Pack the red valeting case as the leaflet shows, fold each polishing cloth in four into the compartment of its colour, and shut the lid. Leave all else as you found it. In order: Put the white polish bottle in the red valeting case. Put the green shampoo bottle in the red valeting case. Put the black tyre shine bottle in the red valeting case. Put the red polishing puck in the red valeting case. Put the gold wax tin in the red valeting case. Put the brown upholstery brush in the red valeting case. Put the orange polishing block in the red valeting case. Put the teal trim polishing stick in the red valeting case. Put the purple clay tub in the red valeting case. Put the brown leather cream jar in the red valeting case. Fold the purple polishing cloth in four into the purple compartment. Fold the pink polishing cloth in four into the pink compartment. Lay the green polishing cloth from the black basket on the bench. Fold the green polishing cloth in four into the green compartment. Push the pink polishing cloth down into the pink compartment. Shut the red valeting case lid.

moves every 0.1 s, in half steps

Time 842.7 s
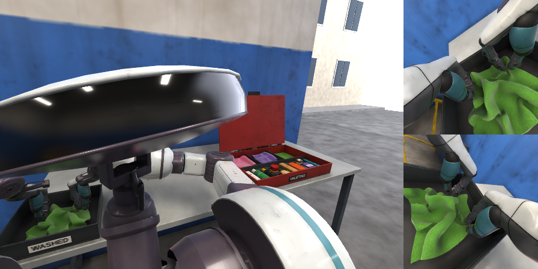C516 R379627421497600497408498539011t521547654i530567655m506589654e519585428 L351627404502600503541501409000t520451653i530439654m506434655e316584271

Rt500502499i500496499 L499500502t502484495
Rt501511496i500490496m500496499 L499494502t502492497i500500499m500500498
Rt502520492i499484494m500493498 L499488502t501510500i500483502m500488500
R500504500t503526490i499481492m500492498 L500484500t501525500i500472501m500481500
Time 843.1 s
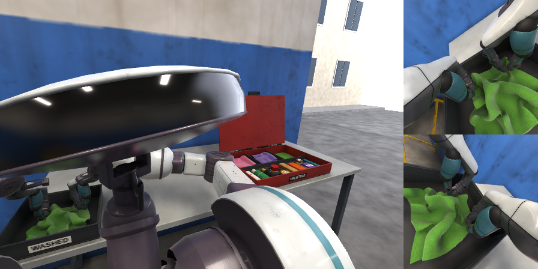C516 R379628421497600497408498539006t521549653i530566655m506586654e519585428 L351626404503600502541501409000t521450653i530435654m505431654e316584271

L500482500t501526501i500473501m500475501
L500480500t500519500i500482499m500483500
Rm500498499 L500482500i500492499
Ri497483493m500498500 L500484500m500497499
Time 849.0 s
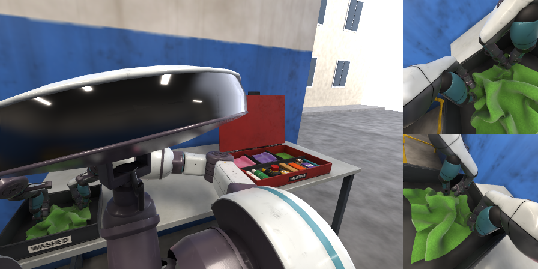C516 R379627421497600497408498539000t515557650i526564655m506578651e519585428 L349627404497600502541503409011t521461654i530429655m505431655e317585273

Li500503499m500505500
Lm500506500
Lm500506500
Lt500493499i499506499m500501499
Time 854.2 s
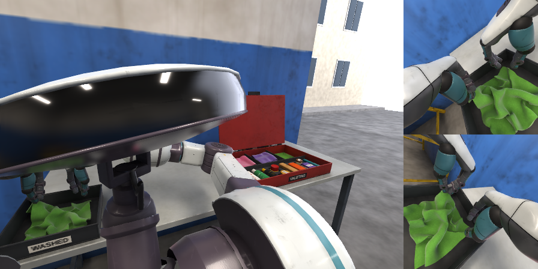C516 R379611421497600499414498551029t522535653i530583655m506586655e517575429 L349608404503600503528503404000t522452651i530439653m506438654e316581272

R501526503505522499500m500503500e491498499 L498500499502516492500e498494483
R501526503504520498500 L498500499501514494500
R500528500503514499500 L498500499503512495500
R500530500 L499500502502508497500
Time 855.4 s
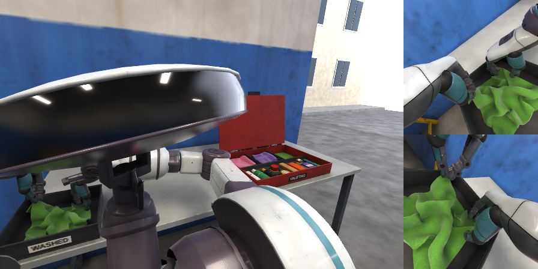C516 R380626422498600502421497562038t522529653i530587655m506587655e515582428 L349608405508600505517503402000t522452651i530439653m506438654e316580269

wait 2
R500504500
R500510500
R500512500
R500508500
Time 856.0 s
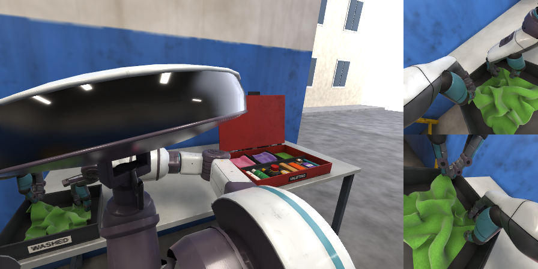C516 R380627422498600502421497562038t521529653i530587655m506587655e515583428 L349608405508600505517503402000t522452651i530439653m506438654e316580269

R500506500
hold
Ri499500499
hold
Rm499500500
hold
Rt500499500
hold
Rt500501500m500498500
R502504501t500504500i501497500m500495500
hold
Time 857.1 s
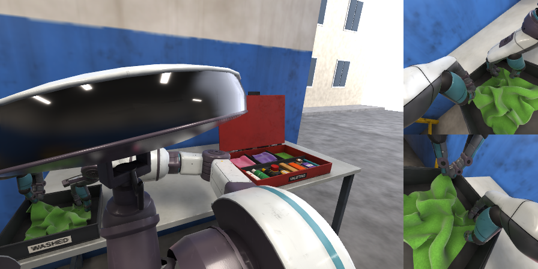C516 R380627422498600502421497561037t521529653i529587654m505586655e515583428 L349608404508600505517503402000t522452651i530439653m506438654e316580269

Rt500505500m500494500
R499504502t500505500i500497501m501494500
Rt500505500i500497501m501494500
Rt500501499i500496500m500494499
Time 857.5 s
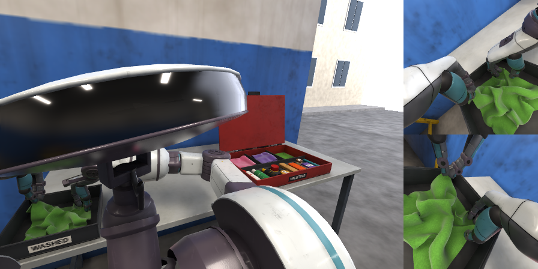C516 R380627422498600502421497562031t521531654i530584655m506581655e515583428 L349607404508600505517503402000t522452651i530439653m506438654e316580269

Ri500493499m500494499
R500504500i500493499m500494499
Rt500501500m500495500
Rt500500501i500496500m500495500
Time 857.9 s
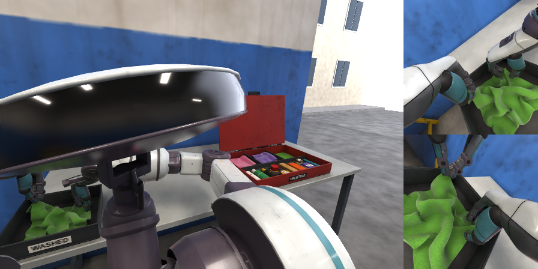C516 R380627422498600502421497562025t521530653i530578654m506574654e515583428 L349608405508600505517503402000t522452651i530439653m506438654e316580269

Ri500496500m500495500
Ri500496500m500494500
Ri500495500m500494500
Rt500500499i500495500m500494499
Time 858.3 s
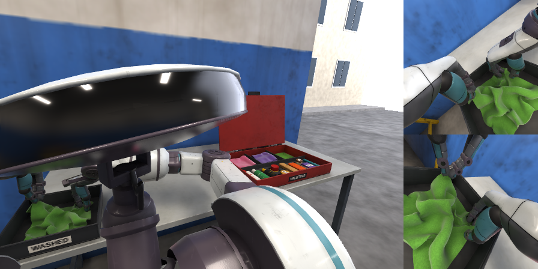C516 R380627422498600502421497562020t521531654i530574655m506569655e515583428 L349608405508600505517503402000t522452651i530439653m506438654e316580269

Ri500495500m500493499
Ri500494500m500493500
Ri500494500m500494500
Ri500493499m500498499
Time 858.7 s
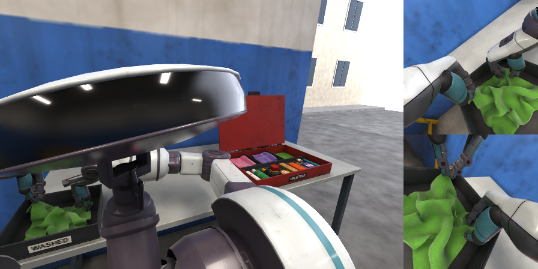C516 R380627422497600502421496562015t521530653i530568655m505564656e515583428 L349608405508600505517503402000t522452651i530439653m506438654e316580269

Ri500493499
Rt500506500i499497499m501496498
Rt501511499i499495498m501494498
Rt501516497i499492496m501493497
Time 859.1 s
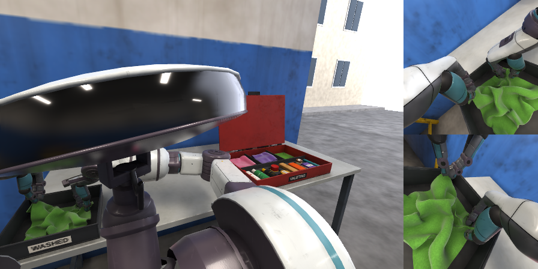C516 R380627422497600502421497562010t521532653i530563654m506562655e515583428 L349608405508600505517503402000t522452651i530439653m506438654e316580269

Rt501517496i500491496m500494497
hold
hold
hold
Ri499492498
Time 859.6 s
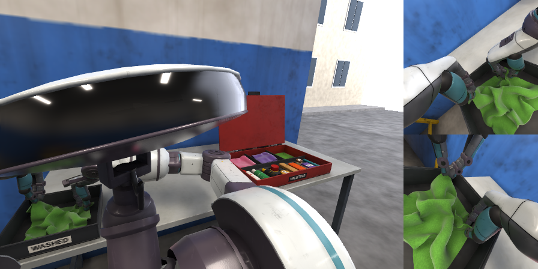C516 R380627422498600502421497562004t522536653i530561653m505559654e516583428 L349608405508600505517503402000t522452651i530439653m506438654e316580269

R499502502t501514497
Ri499492497
R500502500t501515497i499492497
R500500500
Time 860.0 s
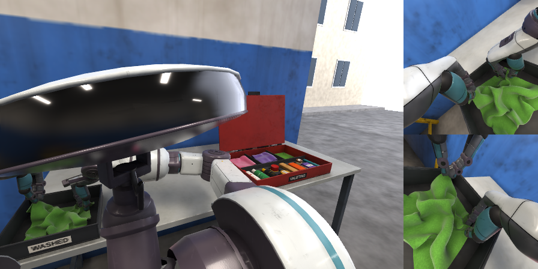C516 R380627422498600502421497562003t522536653i530560654m505559654e515583428 L349608404508600505517503402000t522452651i530439653m506438654e316580269

Rt501515496
Rt501516496i500491496
hold
R500500500
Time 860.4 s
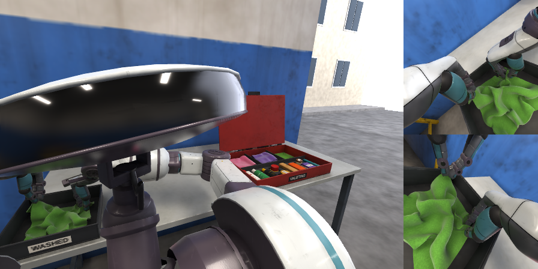C516 R380627422498600502421497562003t522536653i530560654m505560654e515583428 L349608405508600505517503402000t522452651i530439653m506438654e316580269

R500498500
R499496502
R499494502
R500490500
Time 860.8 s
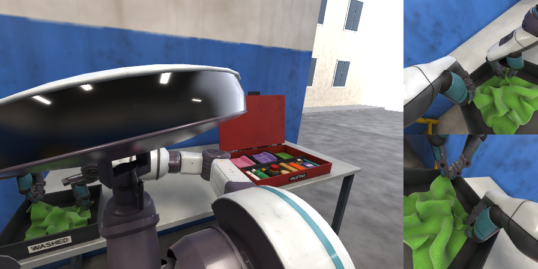C516 R380626422498600502421497562003t522537653i531560654m505560654e515582428 L349608405508600505517503402000t522452651i530439653m506438654e316580269

R500486500
R500482500
R500478500
R500472500
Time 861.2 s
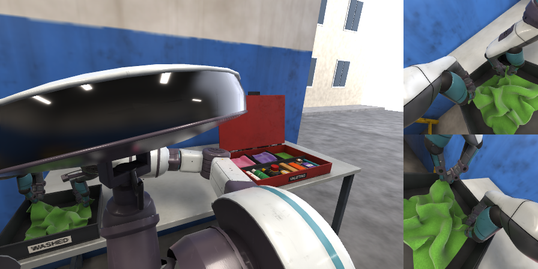C516 R380622422498600502421497562003t522537653i531560654m505560654e515581428 L349608405508600505517503402000t522452651i530439653m506438654e316580269

R500466500
R505456499 L499492497
R512448500e507466504 L499482495
R517442498e511462504 L500470493
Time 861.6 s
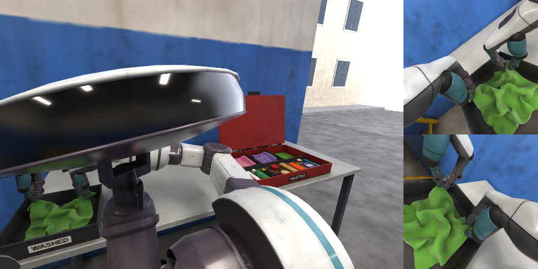C516 R381613422497600502421497562003t522537653i531560654m505560654e516576429 L349605404508600505517503402000t522452651i530439653m506438654e316580268

R520442498e514464503 L500462493
R524442498500504500500 L499454490
R526444499498506499500 L500452488497498501500
R527446497498508499500 L501450487497496501500
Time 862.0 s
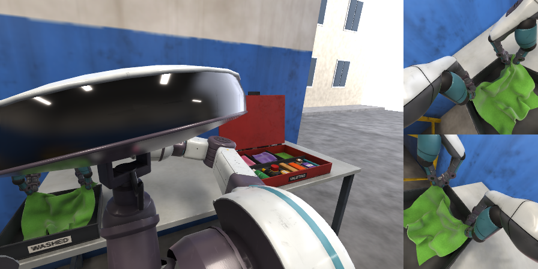C516 R386600421497600502423497564003t522537653i531560654m505560654e519569429 L349596402507600504518503402000t522452651i530439653m506438654e316577269

R530450496497510501500 L502450485497496501500
R533450496497510501500 L502450485
R532448493496510500500e518468501 L503450486497498501500
R528448491497510498500e513464501 L503450486497498501500e499478506
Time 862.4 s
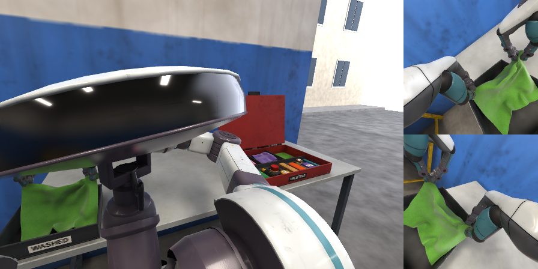C516 R393589420497600500428497570003t522537653i531560654m505560654e523564430 L349585398507600503520502402000t522452651i530439653m506438654e315574270

R524446491498510499500e510466499 L503450486497496501500
R519444490498508499500e504468498 L503448488
R516442493498506499500e502464497 L504450489499498502500
R511446493498506499500 L502452489
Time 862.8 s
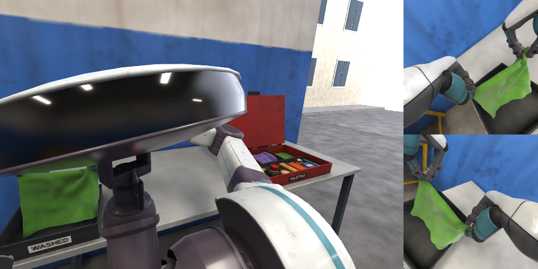C516 R397578418497600499432498574003t522537653i531560654m505560654e524557429 L350574396506600502522501403000t522452651i530439653m506438654e315569271

R509440492497506501500 L502448489
R509442492498506499500 L502448489497498501500
R511442493498506499500 L504450489
R508442493498506499500e494464494 L503452490
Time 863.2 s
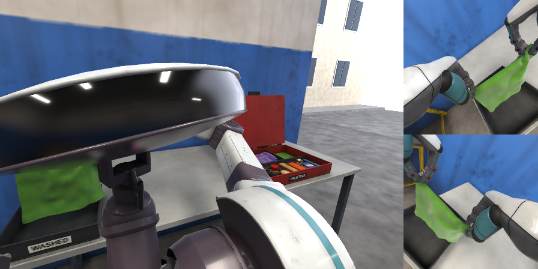C516 R399565416496600498436499577003t522537653i531560654m505560654e523550428 L351564393506600502523500403000t522452651i530439653m506437654e316566274

R506448494e494466494 L502456492
R503456495500504500500e496470495 L500460496499498502500
R502464497e499476495 L500468496
R504472498500502500500 L501476498
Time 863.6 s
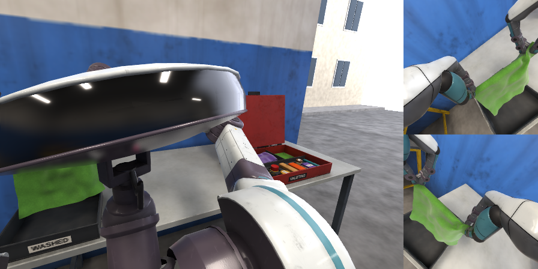C516 R400556415496600498437499578003t521537653i531560654m505560654e522544427 L351556392505600501524500403000t522452651i530439653m506437654e316563276

R503482499498502499500 L501486498
R502488501 L497490501
hold
L498500499
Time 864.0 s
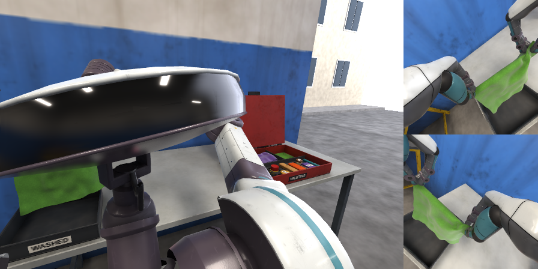C516 R400554415496600497438500579003t521537653i531560654m505560654e522542427 L351554392505600501524500403000t521452651i530438653m506439653e316562278

hold
hold
R500500500 L500500500
hold
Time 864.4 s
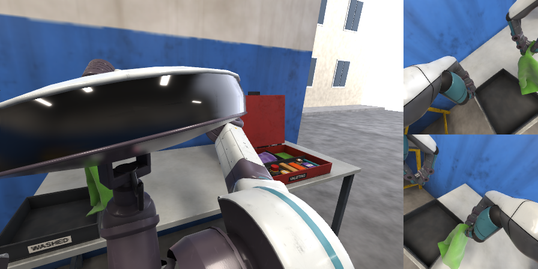C516 R400554415496600497438500579003t521537653i531560654m505560654e522542427 L351554392505600501524500403000t521452651i530438653m506440652e316562278

hold
hold
hold
hold
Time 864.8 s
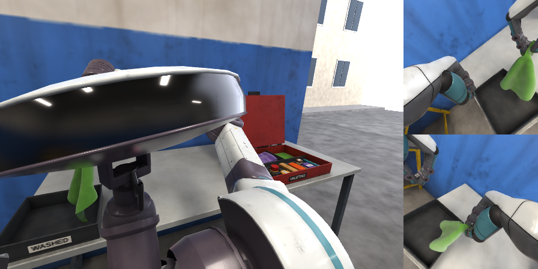C516 R400554415496600497438500579003t521537653i531560654m505560654e522542427 L351554392505600501524500403000t521452651i530438653m506440652e316562278

hold
hold
hold
hold
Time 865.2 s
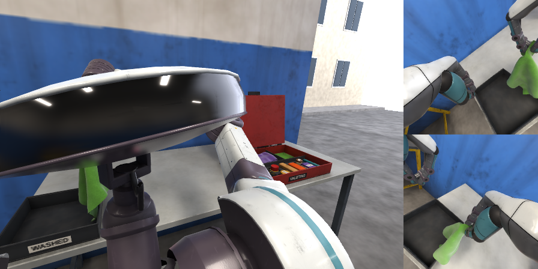C516 R400554415496600497438500579003t521537653i531560654m505560654e522542427 L351554392505600501524500403000t521452651i530438653m506440652e316562278

hold
hold
hold
hold
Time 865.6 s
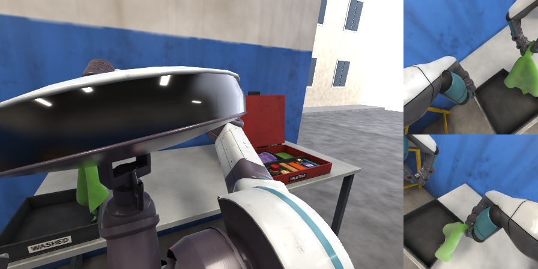C516 R400554415496600497438500579003t521537653i531560654m505560654e522542427 L351554392505600501524500403000t521452651i530438653m506440652e316562278

hold
hold
hold
hold
